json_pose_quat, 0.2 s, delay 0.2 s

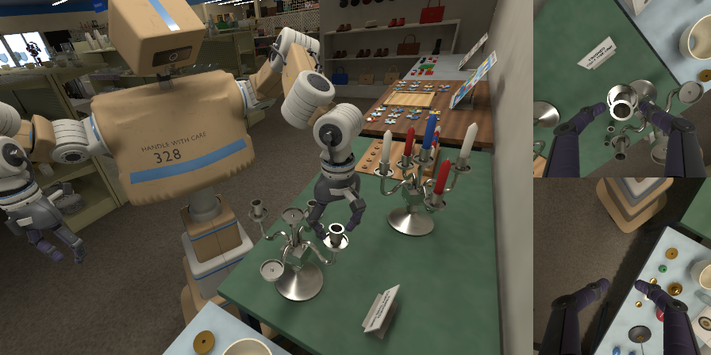R 288 -326 261, 0 0 -100, 62 78 1, 36, tips 0 -27 146, 0 26 146. L 513 200 231, 0 1 -100, -20 -98 -1, 47, tips 0 32 146, 0 -31 147. Base. Camera 833 -77 637, -78 33 -53, 45 88 -12
{"right": {"position": [0.288, -0.326, 0.261], "rotation": [0.001, 0.331, 0.944, 0.002], "gripper": 0.036, "thumb": [0.000, -0.027, 0.146], "index": [0.000, 0.026, 0.146]}, "left": {"position": [0.513, 0.200, 0.231], "rotation": [0.004, -0.995, 0.102, 0.003], "gripper": 0.047, "thumb": [0.000, 0.032, 0.146], "index": [0.000, -0.031, 0.147]}, "base": [0.000, 0.000, 0.000]}

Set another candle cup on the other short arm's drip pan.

{"right": {"position": [0.288, -0.327, 0.261], "index": [0.000, 0.027, 0.146]}, "left": {"position": [0.503, 0.210, 0.262], "rotation": [0.004, -0.998, 0.063, 0.002], "gripper": 0.050, "thumb": [0.000, 0.033, 0.146], "index": [0.000, -0.032, 0.147]}}
